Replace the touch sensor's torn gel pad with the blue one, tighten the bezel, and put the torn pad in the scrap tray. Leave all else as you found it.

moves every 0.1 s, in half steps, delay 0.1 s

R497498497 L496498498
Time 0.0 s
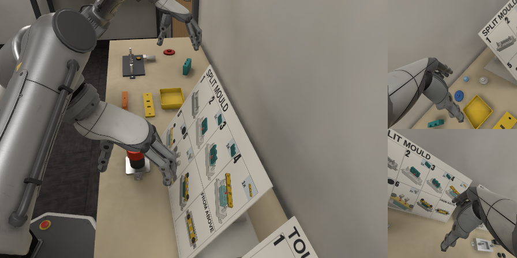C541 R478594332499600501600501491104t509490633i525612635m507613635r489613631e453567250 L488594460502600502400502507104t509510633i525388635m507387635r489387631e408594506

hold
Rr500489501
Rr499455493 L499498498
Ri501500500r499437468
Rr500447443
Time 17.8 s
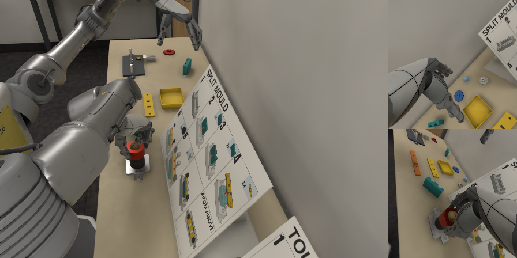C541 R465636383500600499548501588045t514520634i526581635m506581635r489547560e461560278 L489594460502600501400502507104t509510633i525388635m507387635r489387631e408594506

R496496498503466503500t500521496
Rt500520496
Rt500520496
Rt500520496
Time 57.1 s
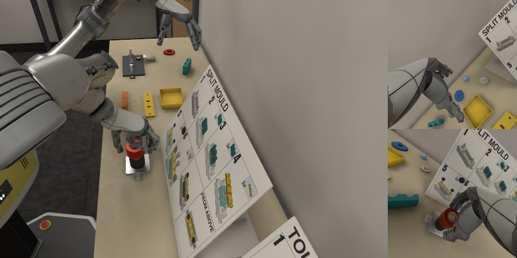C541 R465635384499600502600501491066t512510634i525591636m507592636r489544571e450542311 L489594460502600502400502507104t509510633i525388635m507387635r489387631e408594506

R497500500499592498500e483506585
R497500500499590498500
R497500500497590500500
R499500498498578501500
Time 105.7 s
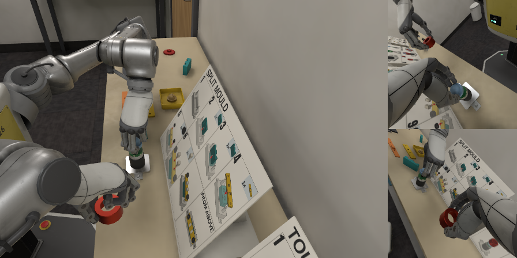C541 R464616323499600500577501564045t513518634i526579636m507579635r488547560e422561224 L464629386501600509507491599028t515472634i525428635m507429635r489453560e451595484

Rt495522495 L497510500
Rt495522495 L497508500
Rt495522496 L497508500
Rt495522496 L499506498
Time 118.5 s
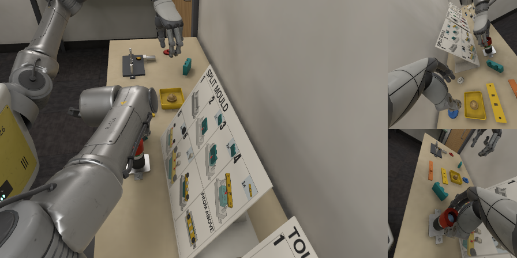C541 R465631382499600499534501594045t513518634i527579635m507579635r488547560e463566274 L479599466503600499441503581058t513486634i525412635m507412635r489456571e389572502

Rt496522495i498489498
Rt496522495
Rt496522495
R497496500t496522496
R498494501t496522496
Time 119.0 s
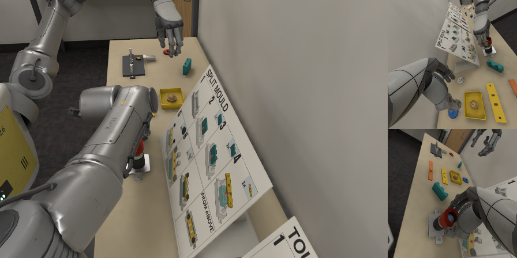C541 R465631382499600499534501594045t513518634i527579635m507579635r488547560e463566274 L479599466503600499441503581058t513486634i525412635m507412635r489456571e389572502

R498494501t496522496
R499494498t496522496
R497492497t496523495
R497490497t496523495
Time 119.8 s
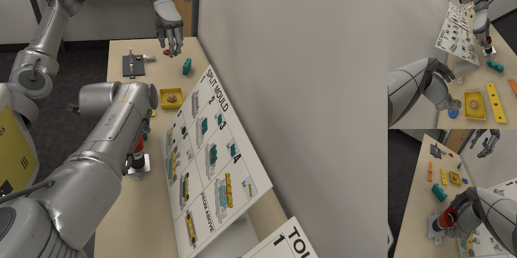C541 R464629382499600499534501594045t513518634i527579635m507579635r488547560e463565274 L479599466503600499441503581058t513486634i525412635m507412635r489456571e389572502

Rt496522496
Rt496523495
Rt496523495
R498500501t496523495
R500502503t496522495
R500502500t496522495
R499502498t497522496
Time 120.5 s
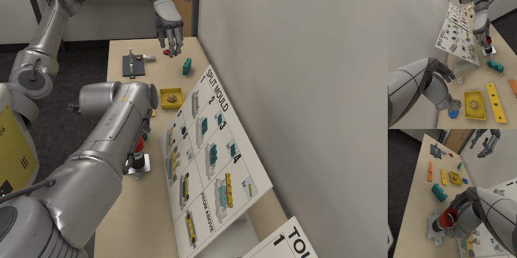C541 R465629383499600499534501594045t513518634i527579635m507579635r488547560e463566275 L479599466503600499441503581058t513486634i525412635m507412635r489456571e389572502

Rt497522496
Rt497522496
Rt497523495
Rt497523495
Rt497523495
R497498497t497522496
Rt497522496
R496500498t497522495
R496502498t497523495
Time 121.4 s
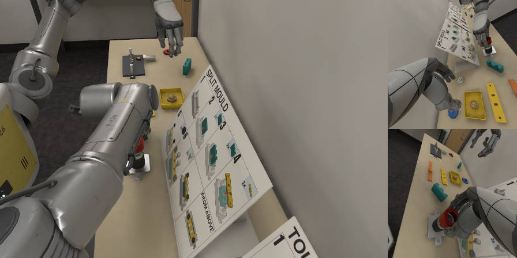C541 R465630383499600499534501594045t513518634i527579635m507579635r488547560e463566275 L479599466503600499441503581058t513486634i525412635m507412635r489456571e389572502

Rt497523495
R499502498t497522496
R499502498t497522496
R499502498t497522496
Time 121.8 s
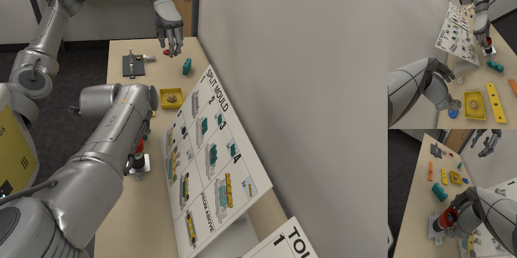C541 R465630383499600499534501594045t513518634i527579635m507579635r488547560e463566275 L479599466503600499441503581058t513486634i525412635m507412635r489456571e389572502

R497502497t497523495
R497502497t497523495
R499502498t497523495
R499502498t497522496
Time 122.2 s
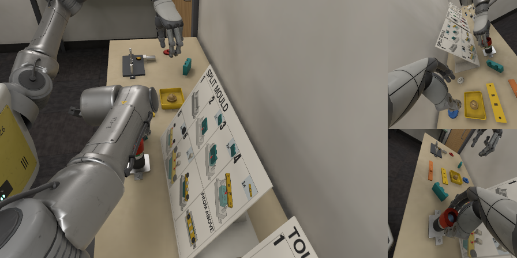C541 R465631383499600499534501594045t513518634i527579635m507579635r488547560e463566275 L479599466503600499441503581058t513486634i525412635m507412635r489456571e389572502

R499504498t497522496
Rt497522496
R496502498t497523495
R496502498t497523495
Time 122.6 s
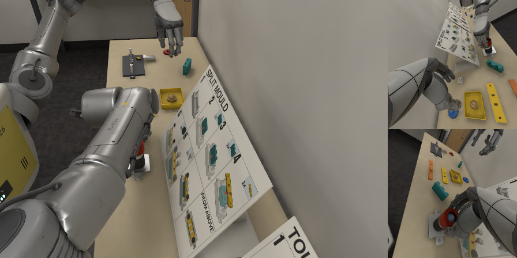C541 R465632383499600499534501594045t513518634i527579635m507579635r488547560e463567275 L479599466503600499441503581058t513486634i525412635m507412635r489456571e389572502

R496504498t497523495
Rt497522496
R499502498t497522496
R499502498t497522496
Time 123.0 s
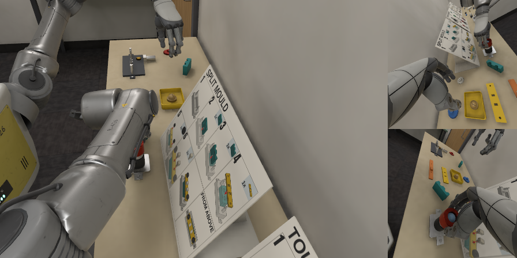C541 R465633383499600499534501594045t513518634i527579635m507579635r488547560e464567275 L479599466503600499441503581058t513486634i525412635m507412635r489456571e389572502

R499502498t497523495
R497502500t497523495
Rt498523495
R497500497t498523496
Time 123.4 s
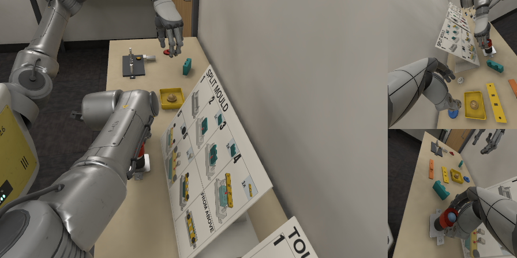C541 R465634383499600499534501594045t513518634i527579635m507579635r488547560e464568275 L479599466503600499441503581058t513486634i525412635m507412635r489456571e389572502

R497502497t498522496
R499502498t498522496
R499502498t498522495
Rt498522496
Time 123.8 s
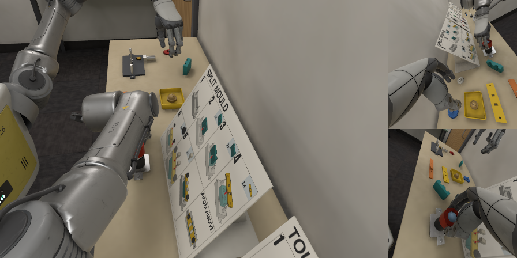C541 R465635383499600499534501594045t513518634i527579635m507579635r488547560e464568275 L479599466503600499441503581058t513486634i525412635m507412635r489456571e389572502

Rt498522496i498488498
Rt498522496
Rt498522496
Rt498522496
Rt498522496
Rt498522496
Rt498522496
R496498498500508500500t498522496
R496500498500518500500t498522496
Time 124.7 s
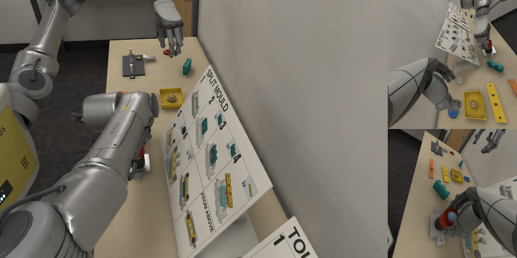C541 R465635383499600499535501594045t513519634i527579635m507579635r488547560e464567275 L479599466503600499441503581058t513486634i525412635m507412635r489456571e389572502

R496500498500530500500t498522495
R496500498500540500500t498522495
R496500498500548500500t498522495
R497500497499550498500t498522496
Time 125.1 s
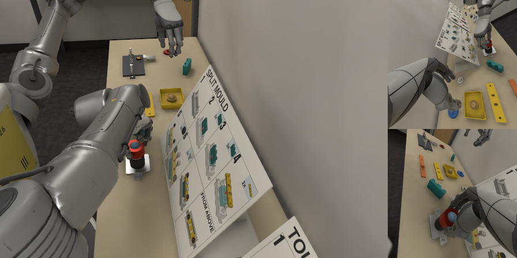C541 R465635383498600500556501583045t513518634i527579635m507579635r488547560e460558280 L479599466503600499441503581058t513486634i525412635m507412635r489456571e389572502

R497500497499550498500t498522496
R497500500499550498500t498522496
R497500497499550498500t498522496
R497500497499548498500t498522495e482468557
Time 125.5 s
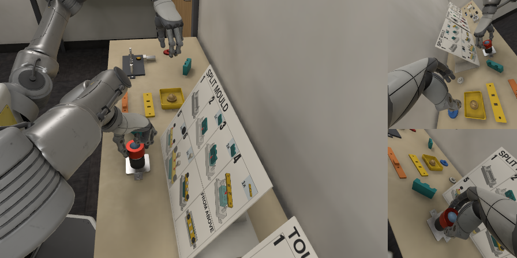C541 R465635384499600500582501557045t513518634i527579635m507579635r488547560e457550290 L479599466503600499441503581058t513486634i525412635m507412635r489456571e389572502

R497500497499550498500t498522495
R497500497499550498500t498522495
R497500497500550500500t498522496
R499500498500550500500t498522496
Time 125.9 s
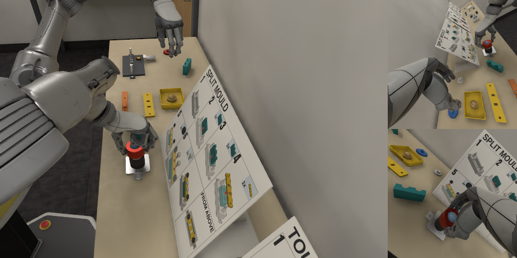C541 R465635384499600501597501524045t513518634i527579635m507579635r488547560e453545301 L479599466503600499441503581058t513486634i525412635m507412635r489456571e389572502

R497500500499548498500t498522496
R496500498499548498500t498522495
R497500497500548500500t498523495e488494554
R499500498500550500500t498523495
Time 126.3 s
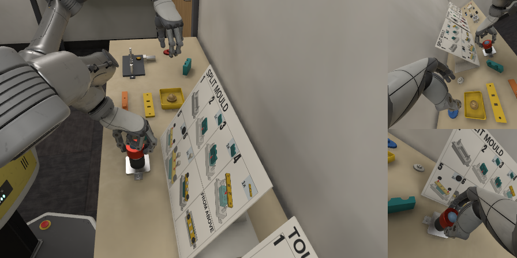C541 R465635384500600501599501488045t513518634i527579635m507579635r488547560e451543311 L479599466503600499441503581058t513486634i525412635m507412635r489456571e389572502

R497500500499550498500t498523495
R497500500497548500500t498522495
R499500498498548501500t498522495
R499500498500548500500t498522495
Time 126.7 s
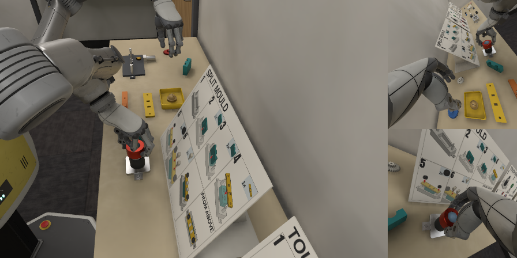C541 R465635385500600501589500454045t513518634i527579635m507579635r488547560e449544320 L479599466503600499441503581058t513486634i525412635m507412635r489456571e389571502

R497500500500548500500t499523496
R497500500500548500500t499523496
R499500498500550500500t499523496
R499500498500550500500t499523495e499514530
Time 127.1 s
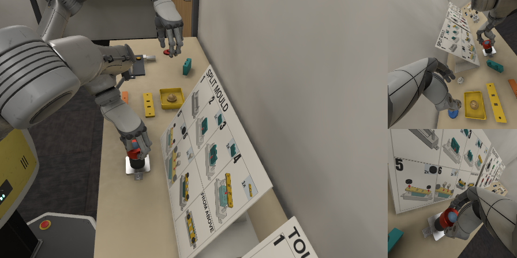C541 R466635385500600501567500425045t513518634i527579635m507579635r488547560e449546327 L479599466503600499441503581058t513486634i525412635m507412635r489456571e389571502

R499500498500542500500t499523495
R499500498500530500500t499523495
R499500498500518500500t499523495
Rt499523496
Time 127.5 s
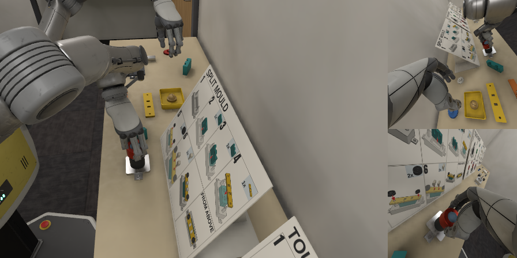C541 R466635385501600500544500410045t513518634i527579635m507579635r488547560e449548330 L479599466503600499441503581058t513486634i525412635m507412635r489456571e389572502

Rt499523495
Rt499523495
Rt499520497i498490498m499491498
Rt499509499i499495499m500496499
Rt500499500i501500500m501500500
Ri500501500m501501500
Ri500501500m500501500
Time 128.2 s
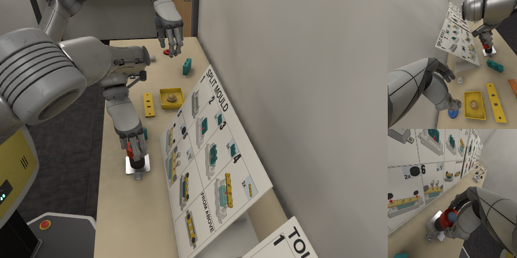C541 R466635385501600500542500409048t513516634i527580636m508581635r488547560e449548330 L479599466503600499441503581058t513486634i525412635m507412635r489456571e389572502

Rt500500499i500501500m500501500
Rt500499500i500502500m500502500
Rt499495500i500506500m500507500r500499502
Rt499492500i499510500m500510500r500498505
Rt499494500i499509500r500499506
Rt500498500m499504500r501499506
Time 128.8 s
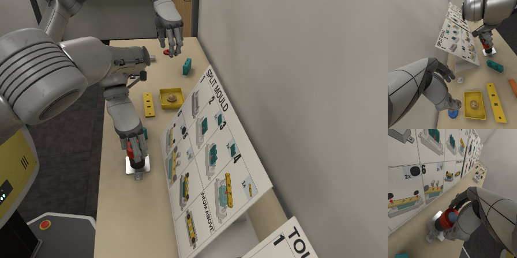C541 R466635385501600500542500409063t512510634i526589636m508589635r488545564e449548330 L479599466503600499441503581058t513486634i525412635m507412635r489456571e389572502

Rr501499505
Rr501498504
R499498498500488500500t500501500r500499503
R499498498500468500500
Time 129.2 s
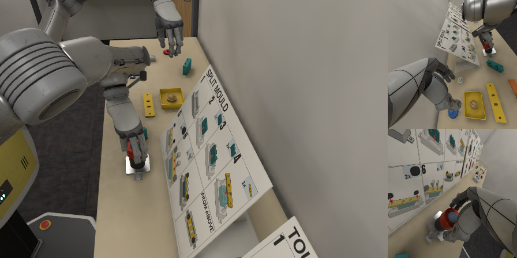C541 R466635385501600500543500410066t512509634i526592636m507591635r490544570e449548330 L479599466503600499441503581058t513486634i525412635m507412635r489456571e389571502

R496498498500444500500
R496498498500424500500
R499496498502412499500
R499498498503410500500e506484435
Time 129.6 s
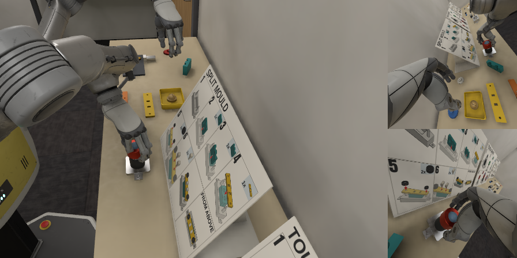C541 R465635385500600500579500438066t512510634i526592636m506591635r489544571e449544322 L479599466503600499441503581058t513486634i525412635m507412635r489456571e389571502

R499498498501410502500
R497496500500410500500
R499496498500410500500
R499498498501410502500
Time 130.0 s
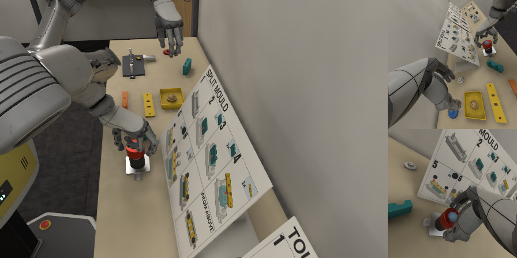C541 R465635385499600500600501501066t512510634i526592636m506591635r489544571e453544305 L479599466503600499441503581058t513486634i525412635m507412635r489456571e389572502

R499500498503410500500e527536402
R497498497503410500500
R496498498501410502500
R499498498501410502500
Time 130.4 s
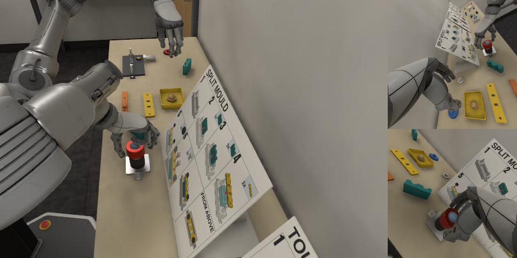C541 R464635384500600499578501563066t512510634i526592636m506591635r489544571e458554285 L479599466503600499441503581058t513486634i525412635m507412635r489456571e389572502

R502498499503422503500
R502498499503442503500
R500498500504466502500
R497500500
